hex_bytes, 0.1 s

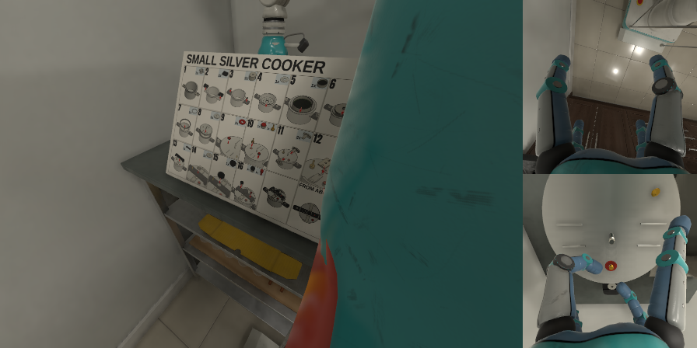R 33 121 598, 0 100 -1, -96 0 -26, 31, tips 0 -22 111, 92 0 113, 0 22 111, -92 0 112. L -344 132 -231, 0 100 0, 87 0 50, 126, tips 0 73 123, 73 0 123, 0 -73 123, -73 0 123. Base. Head -60 38. Camera 289, 0 62 79, 100 0 0

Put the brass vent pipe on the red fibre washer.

80B7D97CB8017F780FC10800800800800800800800800800800800800800800800800800800000800800800800800800800800800800800800800800800800800
